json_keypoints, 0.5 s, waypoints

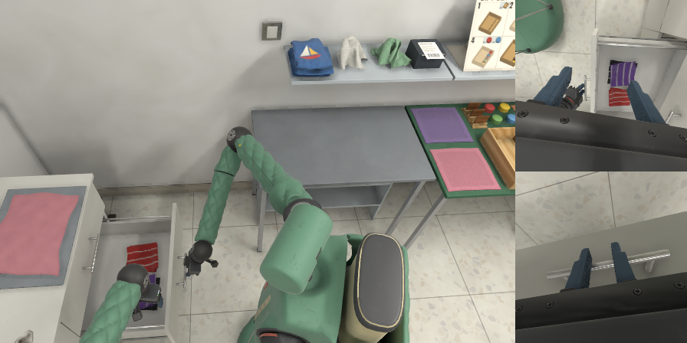R 538 -191 454, 35 12 -93, -31 95 0, 29. L 538 92 837, 0 0 -100, 99 14 0, 80. Base. Camera 121 430 2120, 11 -60 -79, -97 -23 3
{"right": {"points": [495.8, -205.7, 565.3, 545.8, -214.9, 453.8, 530.6, -168.0, 454.1]}, "left": {"points": [537.7, 92.2, 957.4, 587.5, 98.7, 837.4, 488.2, 84.7, 837.4]}, "base": [0.0, 0.0, 0.000]}

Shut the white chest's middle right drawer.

{"right": {"points": [523.1, -197.2, 565.6, 573.1, -206.4, 454.2, 558.2, -159.3, 454.6]}, "left": {"points": [537.5, 92.0, 957.4, 587.5, 98.6, 837.5, 488.2, 84.3, 837.3]}, "base": [0.0, 0.1, 0.001]}
